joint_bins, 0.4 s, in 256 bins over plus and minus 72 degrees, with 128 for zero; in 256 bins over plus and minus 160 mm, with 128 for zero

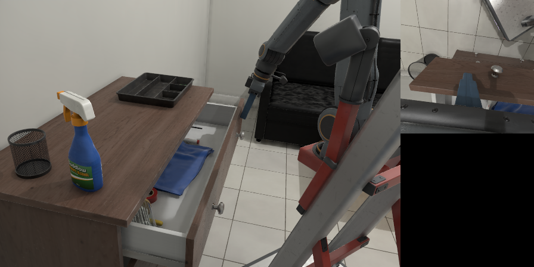R joints 4 5 135 22 32 -67, 533 22 99, 19 19 -96, -70 72 0, 0. Torso joints 430. Camera -404 830 628, 75 -48 -45, -52 -85 5

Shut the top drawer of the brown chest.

119 137 119 148 121 118 1 128
